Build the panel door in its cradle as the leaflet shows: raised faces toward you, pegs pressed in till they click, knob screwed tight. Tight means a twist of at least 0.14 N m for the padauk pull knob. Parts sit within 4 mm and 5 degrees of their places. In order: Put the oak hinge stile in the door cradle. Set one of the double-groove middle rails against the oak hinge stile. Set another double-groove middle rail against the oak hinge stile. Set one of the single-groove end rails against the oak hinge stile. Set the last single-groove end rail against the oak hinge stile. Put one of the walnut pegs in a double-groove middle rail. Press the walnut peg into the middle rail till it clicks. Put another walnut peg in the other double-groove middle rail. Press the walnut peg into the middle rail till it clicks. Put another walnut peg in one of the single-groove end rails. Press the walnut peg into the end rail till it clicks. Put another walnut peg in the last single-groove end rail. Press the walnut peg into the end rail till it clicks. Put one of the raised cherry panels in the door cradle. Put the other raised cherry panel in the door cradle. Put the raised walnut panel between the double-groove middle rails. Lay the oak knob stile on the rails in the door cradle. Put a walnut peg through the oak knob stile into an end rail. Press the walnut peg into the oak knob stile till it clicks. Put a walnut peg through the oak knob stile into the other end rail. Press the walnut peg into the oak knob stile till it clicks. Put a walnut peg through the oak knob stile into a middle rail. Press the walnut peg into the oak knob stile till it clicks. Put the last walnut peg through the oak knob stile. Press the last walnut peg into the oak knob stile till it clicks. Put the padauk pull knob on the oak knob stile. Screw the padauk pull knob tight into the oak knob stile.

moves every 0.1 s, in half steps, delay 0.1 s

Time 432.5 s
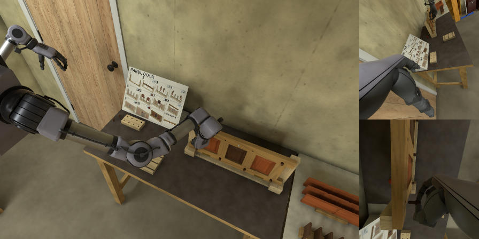C548 R529729434456550574526586457002t515532608i521554609m505544566r488542559l472539553e469677370 L333691514499600500400499493096t515512623i526395624m505394625r484394622l460398603e260687473

R504500506
R504500506t502503498i500498499
R502500506
R502500504
R502500504
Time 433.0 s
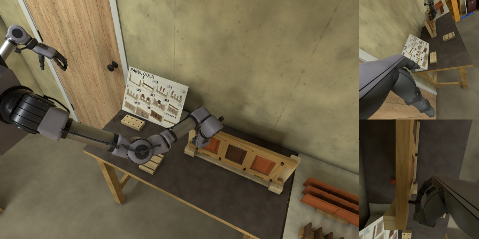C548 R530729436456550574526586457002t516532608i522555610m505544566r488542559l472539553e470677373 L333691514499600500400499493096t515512623i526395624m505394625r484394622l460398603e260687473

R504500506
hold
R502500504t501504499i500496499
R502500504
R500500500
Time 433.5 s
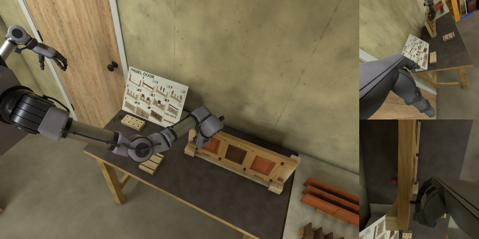C548 R530729437456550574526586457002t516532608i522554610m505544566r488542559l472539553e470676375 L333691514499600500400499493096t515512623i526395624m505394625r484394622l460398603e260687473

Rt501505499
Ri500496498m500500499r500500499
hold
Rt501505498l500500499
hold
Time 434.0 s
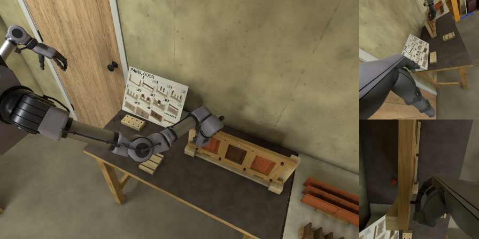C548 R530729437456550574526586457002t516532608i521554610m505544565r488542558l472539552e470676375 L333691514499600500400499493096t515512623i526395624m505394625r484394622l460398603e260687473

hold
R502500502
R504500506m500500501l500500501
R505500510500500498500r500500501
R505500514
Rt503506497i500495497m500500499r500500499
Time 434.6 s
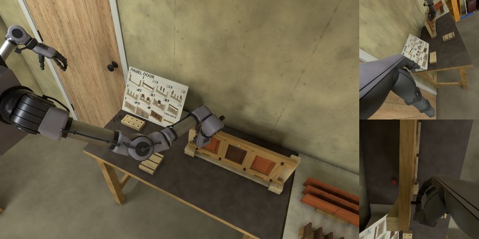C548 R531730437456551574526586457002t515532608i521554610m505544566r488542558l472539553e470676377 L333691514499600500400499493096t515512623i526395624m505394625r484394622l460398603e260687473

R502498506i500494497m500500498l500500499
Rt503507497r500501498l500501498
R502500504502500500500i500493496m500501498
Rt503508497
R500500500500500500500r500500499
